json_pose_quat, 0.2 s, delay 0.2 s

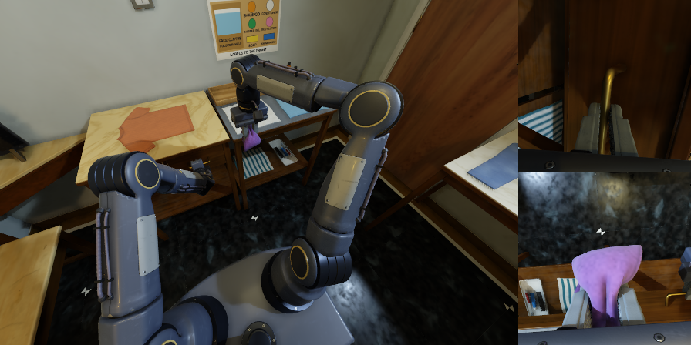R 499 -210 942, 0 0 -100, 0 100 0, 22. L 660 4 713, 88 0 -47, 47 0 88, 10. Base. Head -25 52. Camera 41 -33 1362, 56 -26 -79, -42 -91 0
{"right": {"position": [0.499, -0.210, 0.942], "rotation": [0.002, 0.001, 1.000, 0.000], "gripper": 0.022}, "left": {"position": [0.660, 0.004, 0.713], "rotation": [0.363, 0.608, 0.607, 0.362], "gripper": 0.010}, "base": [0.000, 0.000, 0.000], "head": [-0.436, 0.908]}

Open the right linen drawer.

{"right": {"position": [0.499, -0.211, 0.942]}, "left": {"position": [0.636, 0.004, 0.714], "rotation": [0.363, 0.608, 0.605, 0.364], "gripper": 0.000}, "base": [0.000, 0.000, -0.001]}
